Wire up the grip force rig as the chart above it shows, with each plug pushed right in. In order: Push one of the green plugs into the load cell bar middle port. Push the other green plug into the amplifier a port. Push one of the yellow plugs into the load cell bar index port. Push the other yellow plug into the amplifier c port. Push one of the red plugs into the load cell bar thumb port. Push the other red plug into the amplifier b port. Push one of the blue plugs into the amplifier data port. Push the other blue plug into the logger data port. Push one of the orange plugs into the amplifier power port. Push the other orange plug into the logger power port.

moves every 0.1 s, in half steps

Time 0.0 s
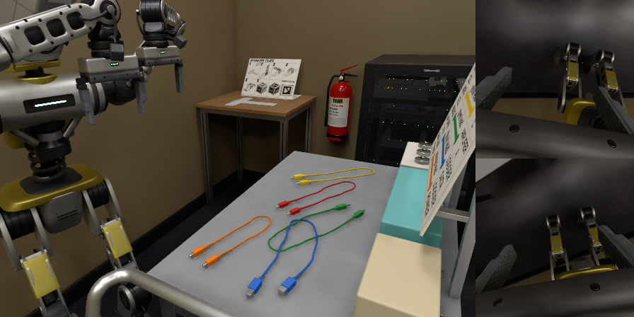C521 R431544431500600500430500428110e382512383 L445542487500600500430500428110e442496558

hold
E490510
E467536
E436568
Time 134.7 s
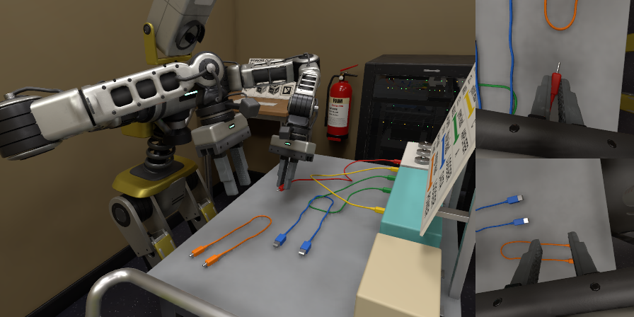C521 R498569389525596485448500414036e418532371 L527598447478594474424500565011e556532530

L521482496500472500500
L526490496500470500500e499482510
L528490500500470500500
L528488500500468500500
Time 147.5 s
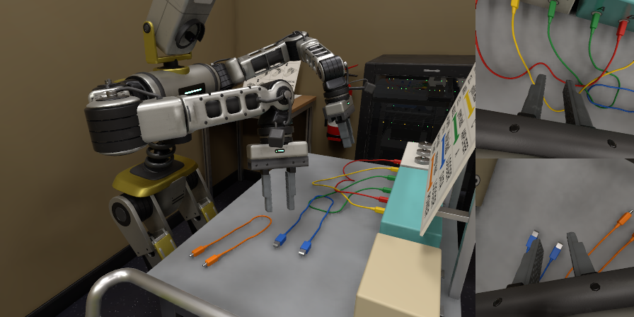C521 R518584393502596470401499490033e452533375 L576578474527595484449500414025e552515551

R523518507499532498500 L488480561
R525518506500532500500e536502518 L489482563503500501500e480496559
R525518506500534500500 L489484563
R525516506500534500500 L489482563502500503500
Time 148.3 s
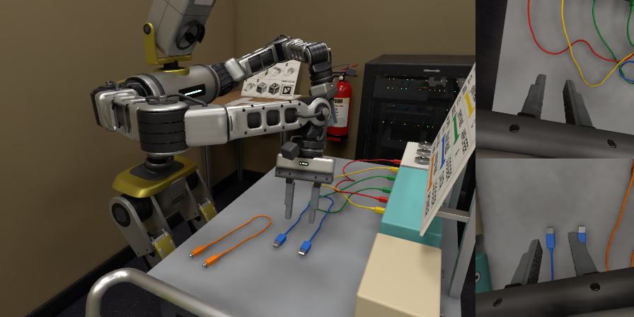C521 R529592396487595473408499539036e468537384 L572571501526595484448500414025e542519578

R523526507499532498496 L492488545
R519540505500524500500 L494492532
R513552502500516500500 L495494522503498501500
R507552500 L497496511
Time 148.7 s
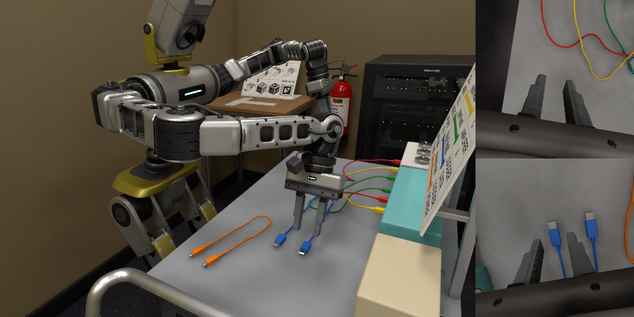C521 R532601397483595475416499554032e473542388 L570569507525596486449500414025e539522585

R502542499e502514503
R498532501
R499522503
R501512502
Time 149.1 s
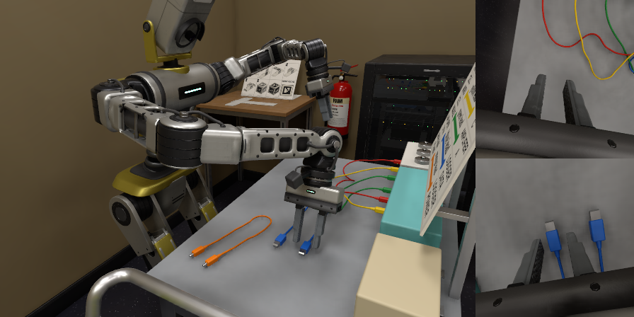C521 R532608398483595475415499553032e474545389 L570569508525596486449501414025e539521585

hold
L500500500
hold
R500500500
R500502500
R497504499
R497506499
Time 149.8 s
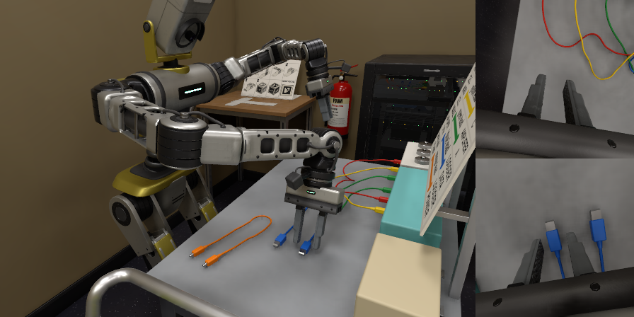C521 R532608398484595475415500553032e473545389 L570569508525596486449501414025e539521585

R499506498
R500508500
R500508500
hold
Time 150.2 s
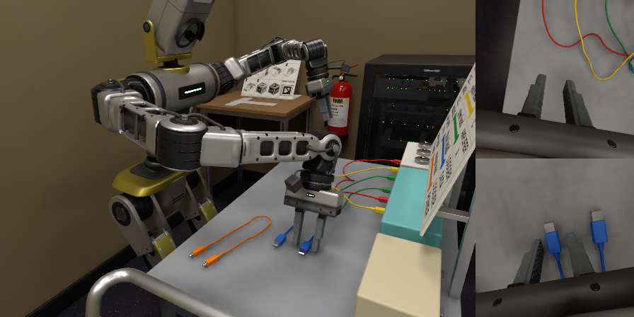C521 R532610397484595475415499553032e473546389 L570569508525596486449501414025e539521585

hold
hold
R500500500500500500468
hold
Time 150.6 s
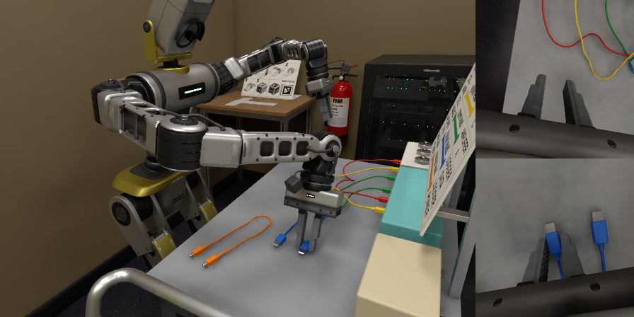C521 R532610397484595475415500553015e473546389 L570569508525596486449501414025e539521585

hold
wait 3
R500490500
R500480500
R500468500
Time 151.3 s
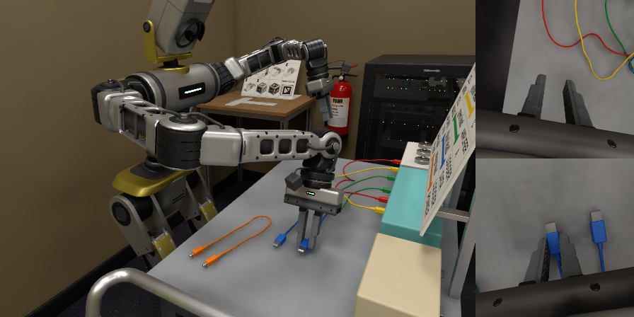C521 R532608397484595475415500553015e473545388 L570569508525596486449501414025e539521585

R501462502500496500500
R508464505500486500500
R511472510500476500500
R514482512500470500500
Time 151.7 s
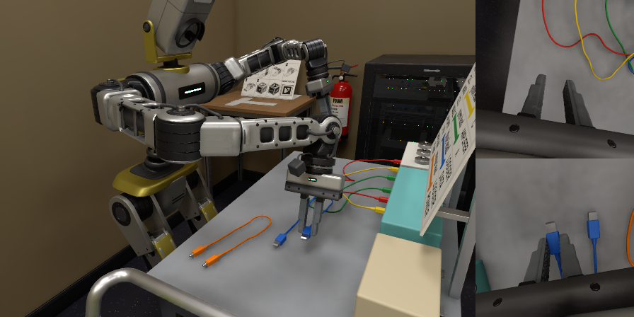C521 R533600399486595473411500545015e473542388 L570569508525596486449501414025e539521585

R515490514500468500500
R517494516500468500500
R517494516500468500500
R514492515500468500500e504488502
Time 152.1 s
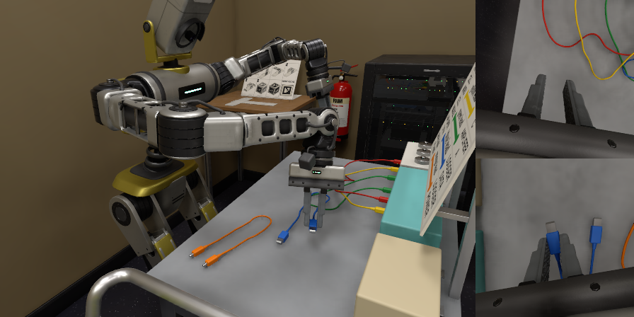C521 R537599402493595471402500522015e475541389 L570569508525596486449501414025e539521585

R514492515500468500500
R514492515500468500500
R516492514502468499500
R515492514502468499500
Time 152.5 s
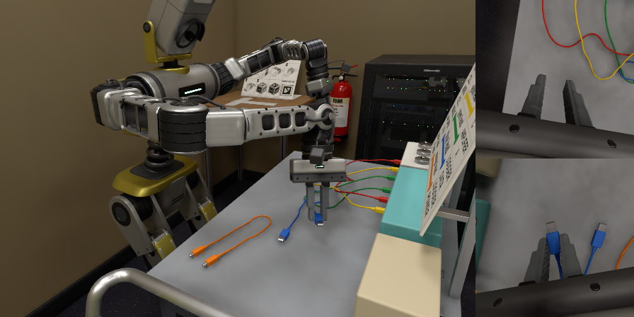C521 R540597405501595470400500497015e475539390 L570569508525596486449501414025e539521585

R515494514500468500500
R516494514500470500500
R516492514500470500500
R520496514499468498500
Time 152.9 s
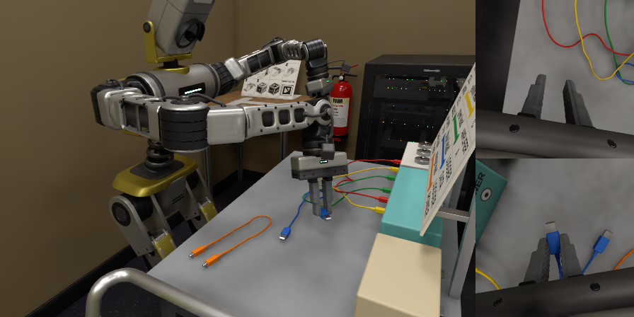C521 R543595408507596471403500474015e475538390 L570569508525596486449501414025e539521585

R523500512499468498500e505496504
R526504508500468500500
R528506504500468500500
R530508503500468500500
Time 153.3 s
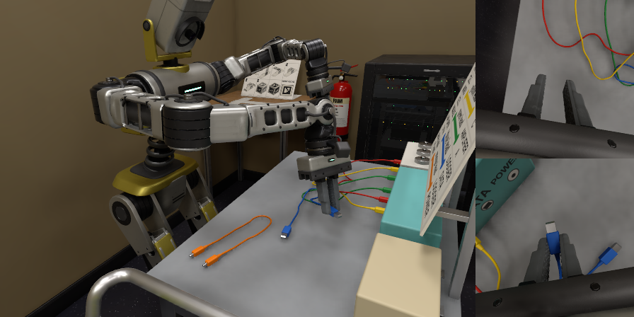C521 R549596410515595474413500451015e477538391 L570569508525596486449501414025e539520585

R530506503500468500500
R528506504500468500500
R528506504500468500500
R529506506502468499500
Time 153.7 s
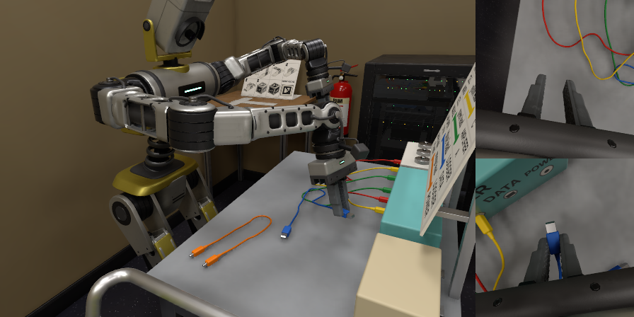C521 R555597411520595478427500431015e478540393 L570569508525596486449501414025e539520585

R531506505502468499500
R533508501500470500500
R536510497500472500500
R534512494499482498500
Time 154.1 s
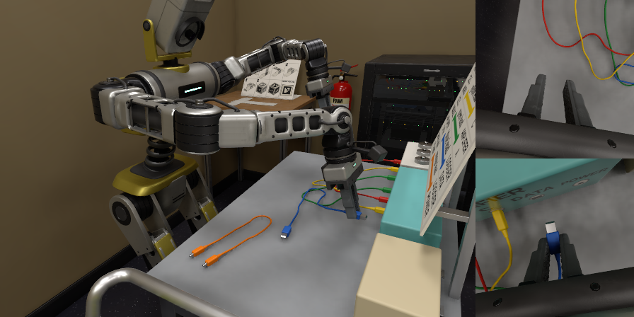C521 R563599411524596484445500416015e481542396 L570569508525596486449501414025e539520585

R530512489499492498500
R523508488
R515506491500498500500
hold
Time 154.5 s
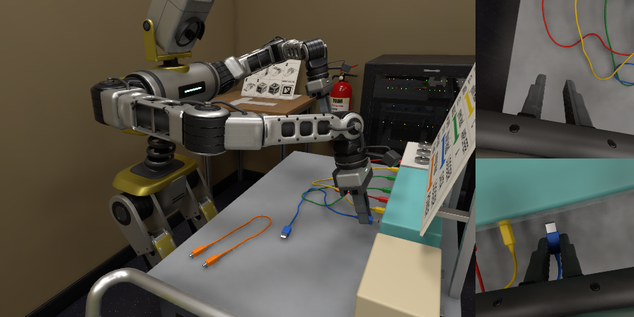C521 R568601409526595485449500414015e484543400 L570569508525596486449501414025e539520585

hold
R499500498
hold
hold
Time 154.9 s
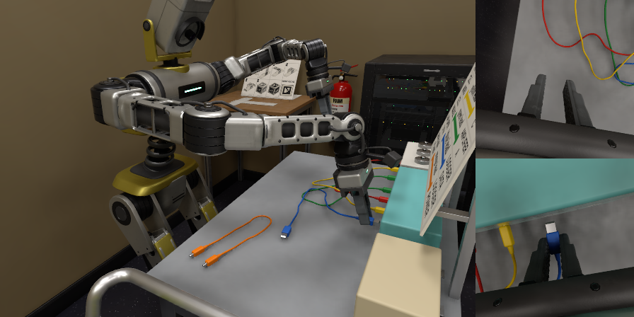C521 R568601408526595485449500414015e484543400 L570569508525596486449501414025e539520585

R502500499
R503500498
R504498500
R504498500
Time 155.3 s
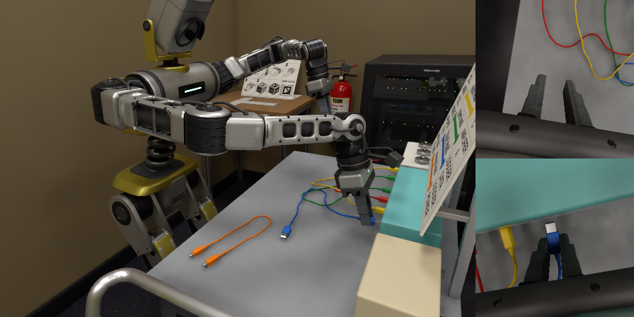C521 R569601408526595485449500414015e484543400 L570569508525596486449501414025e539520585

R504498500
R503500498
R502500499
hold
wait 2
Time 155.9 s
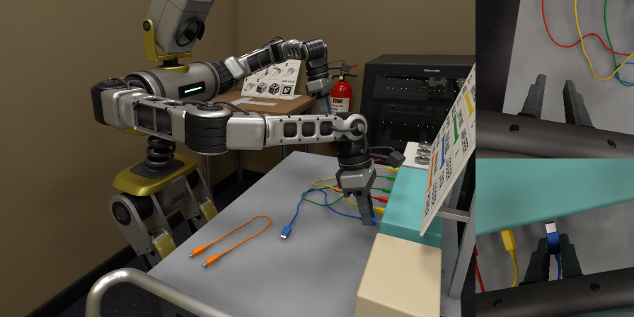C521 R569601408526595485449500414015e485543401 L570569508525596486449501414025e539520585

hold
R501500502
hold
R503500501
hold
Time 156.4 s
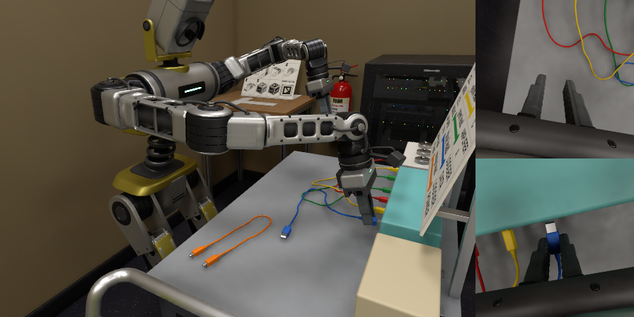C521 R570601408526595485449500414015e485543401 L570569508525596486449501414025e539520585

R502500499
R503500498
R503500498
R503500498
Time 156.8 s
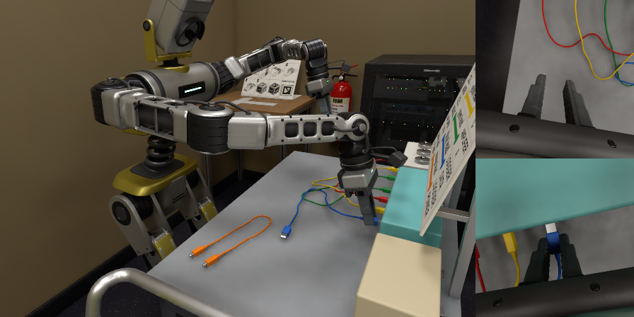C521 R570601408526595485449500414015e485544402 L570569508525596486449501414025e539520585

hold
R502500499
hold
R503498498
hold
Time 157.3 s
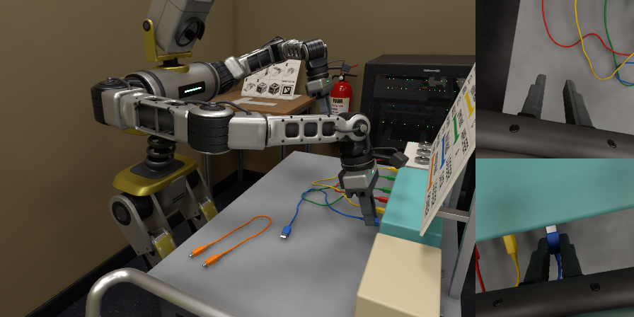C521 R571601408525596485449500414015e486544402 L570569508525596486449501414025e539520585

R503498498
R503498498
R503498498
R505498497
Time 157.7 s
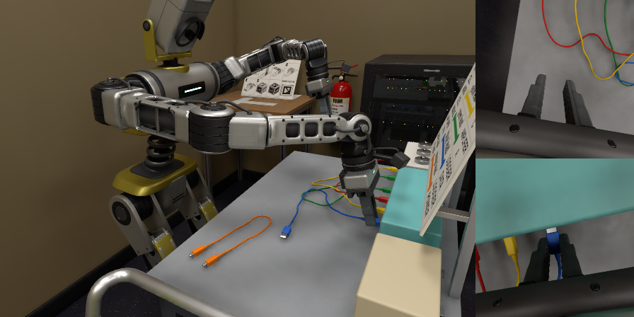C521 R571601407525596485449500414015e486544403 L570569508525596486449501414025e539520585

hold
hold
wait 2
R503498498
R505498497
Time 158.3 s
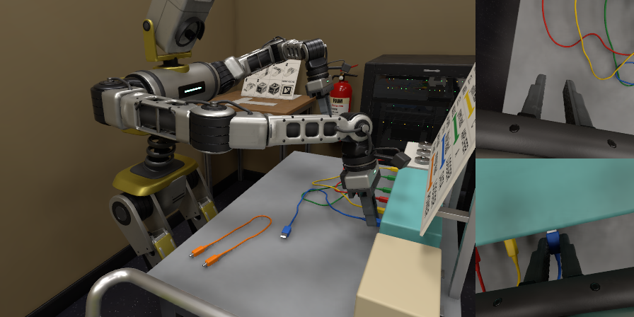C521 R571601407525596485449500414015e486544403 L570569508525596486449501414025e539520585

R508498498
hold
R508500498
hold
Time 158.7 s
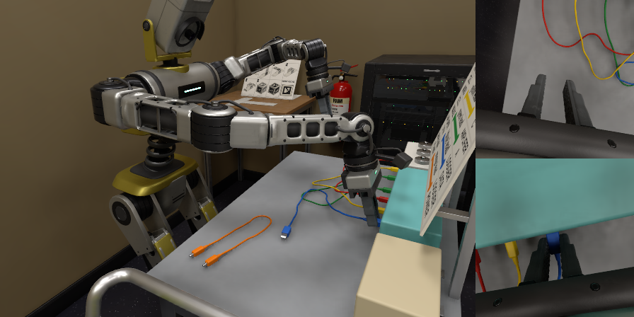C521 R572601407525596485448500414015e487544404 L570569508525596486449501414025e539520585

R508500498
R510500497
hold
R510502497
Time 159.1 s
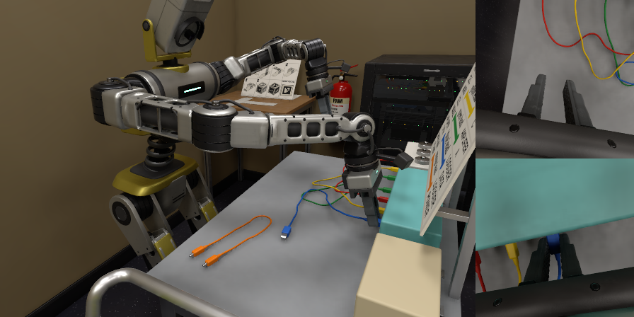C521 R572601407524596485448500414015e487544405 L570569508525596486449501414025e539520585

R511502495
hold
R511502495
R511502495
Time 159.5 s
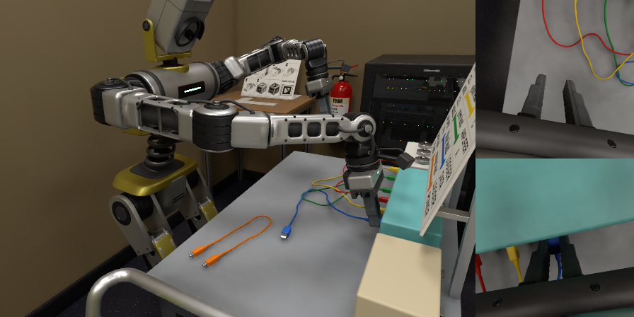C521 R573601406525596485448500414015e488544405 L570569508525596486449501414025e539520585

hold
hold
R503502498
R500500500
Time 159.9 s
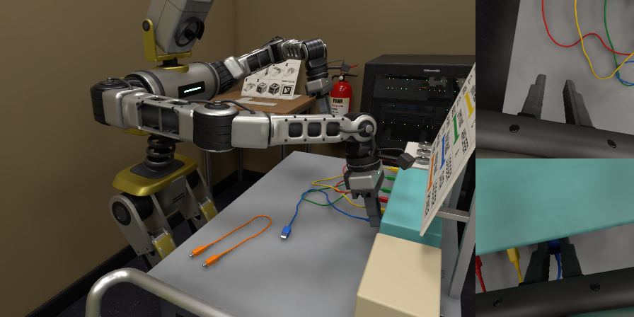C521 R573601406525596485448500414015e488544405 L570569508525596486449501414025e539520585

R498500501e495492491
R495500503
hold
R493500504
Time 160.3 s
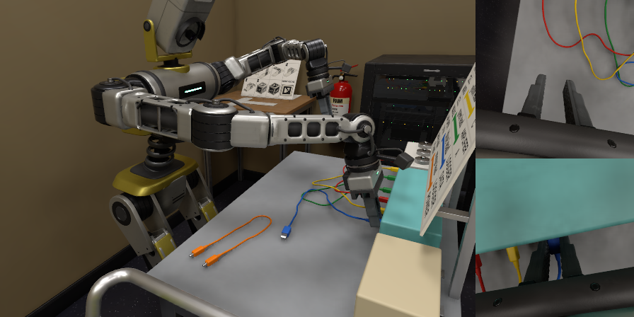C521 R573601406526595485449500414015e487543404 L571569507525596486449501414025e539521585

hold
hold
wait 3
R495500503
R498500504501500502515
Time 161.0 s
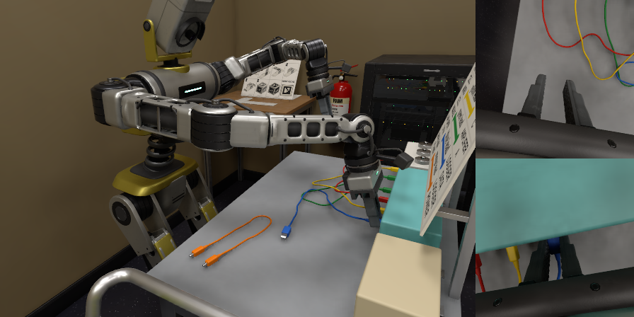C521 R573601406527595484449500414015e487543404 L570569507525596486449501414025e539521585

R499500503501500502514
R498500501
hold
hold
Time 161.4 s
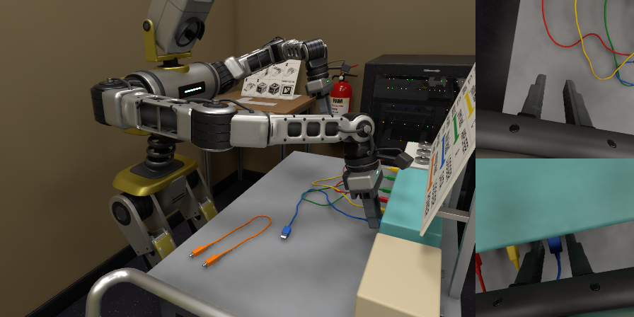C521 R572601406526595485449500414029e487543404 L570569508525596486449501414025e539521585

hold
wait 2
R497490502
R494476506
R490462506500502500505
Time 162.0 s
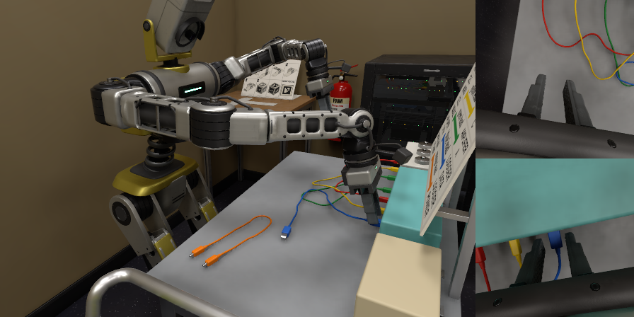C521 R572598407526595485449500414032e487542403 L570569508525596486449501414025e539521585

R484456505500504500503
R475462506500514500500
R468474505500524500500
R465488505501530502500
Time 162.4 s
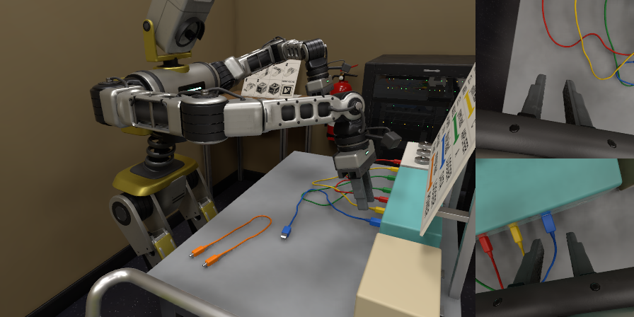C521 R566591408524595482438500422032e484538399 L570569508525596486449501414025e539521585

R463500501501534502500e489492486
R464504503500534500500
R464504503500534500500
R463504504501534502500
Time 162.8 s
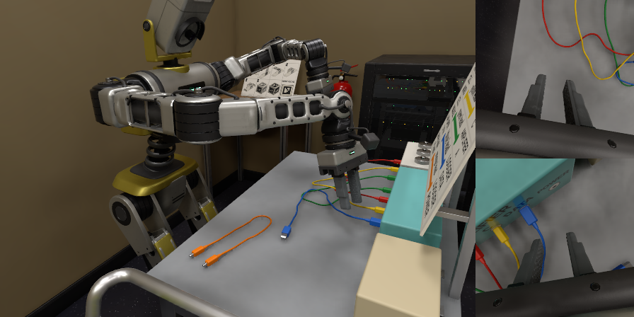C521 R558591409518595476420501440032e481537396 L570569508525596486449501414025e539521585

R463504504501534502500
R463504504501532502500e492496491
R463504504500534500500
R464504503500534500500
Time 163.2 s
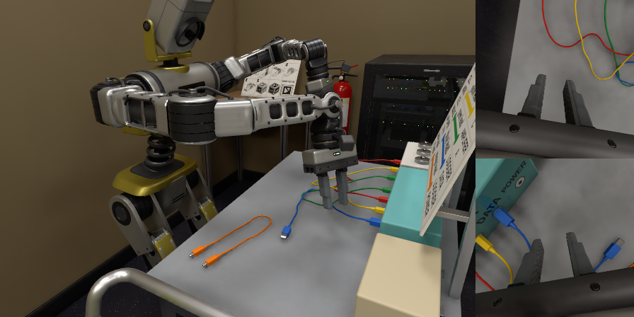C521 R550592410512596473407501463032e479536393 L570569508525596486449501414025e539521585

R464504503501534502500
R464504503501534502500
R463504504501534502500
R464504506500534500500e490496492
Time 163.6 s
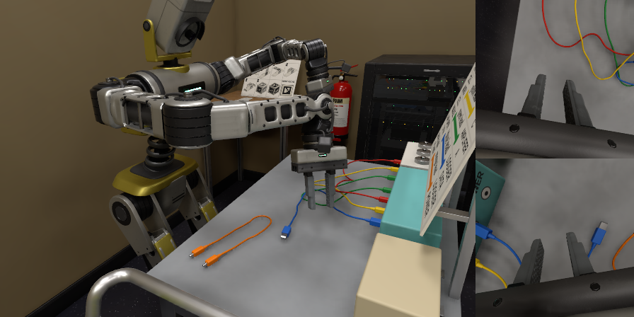C521 R542593411504596472401500487032e477537391 L570569508525596486449501414025e539521585

R465504507500534500500
R465504505501532502500
R464502503501532502500
R464504503500534500500
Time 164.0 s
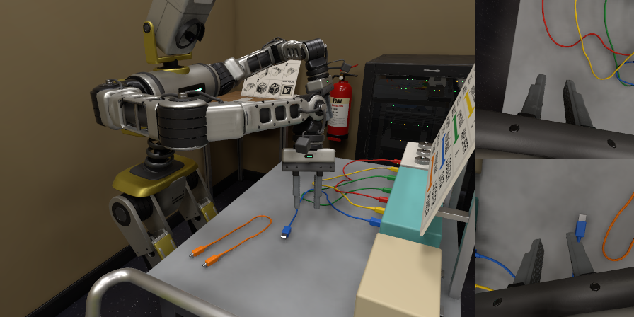C521 R534594412496596472401500513032e475537390 L570569507525596486449500414025e539521585

R464506503500534500500
R464508503501534502500
R465510505501532502500
R470526504500526500500
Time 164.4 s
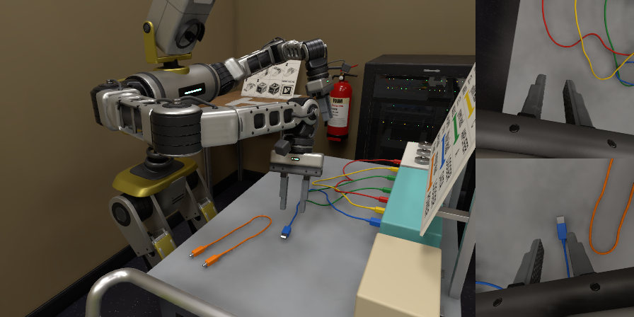C521 R526596413489596474407500537032e472539387 L570569508525596486449501414025e539521585

R478544502500520500500
R488550500e496520498
R496544500
R500532500500500500500
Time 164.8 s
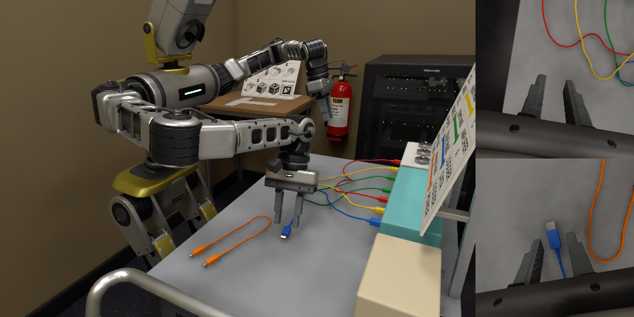C521 R524606413487596474410500543032e471544387 L570569508525596486449501414025e539522585

R500522500
hold
R501502502
hold
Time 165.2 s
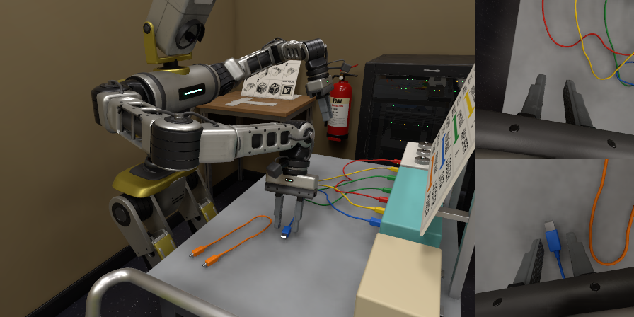C521 R524608413487596474410499543032e472545387 L570569508525596486449501414025e539521585

hold
R500500500
R500502500
R500504500
R502504499
R502504499
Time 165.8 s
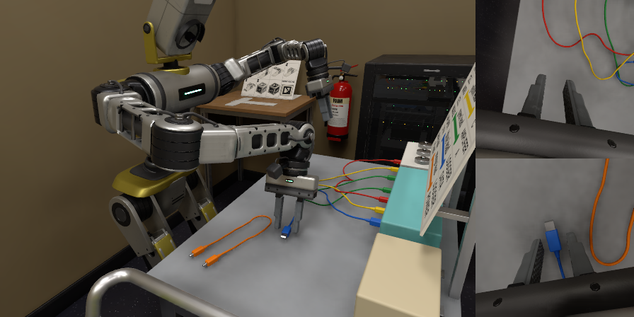C521 R524608413487596474410499543032e472546387 L570569508525596486449501414025e539521585

R500506500
R499506498
hold
hold
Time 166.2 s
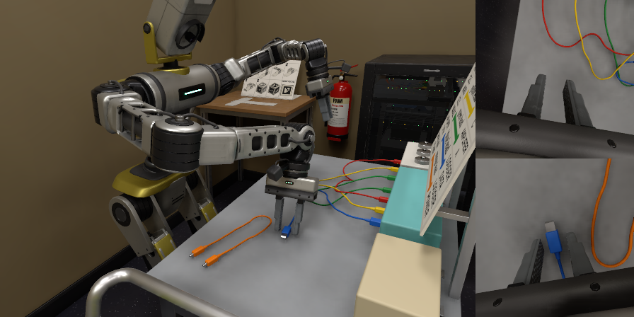C521 R524609412487596474409500543032e472546387 L570569508525596486449501414025e539521585

hold
R500500500500500500468
hold
hold
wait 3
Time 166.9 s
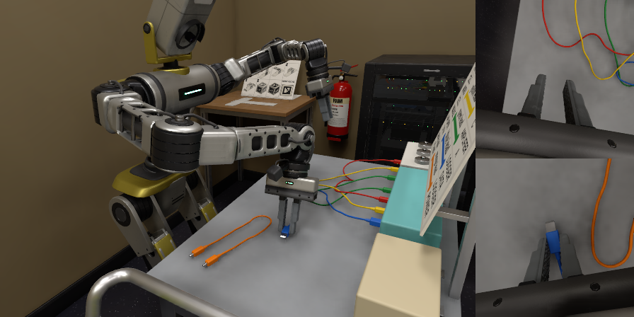C521 R524609412487596474410499543015e472546387 L570569508525596486449501414025e539521585

R500492500
R501484497
R501474495500498500500
R499470491500492500500
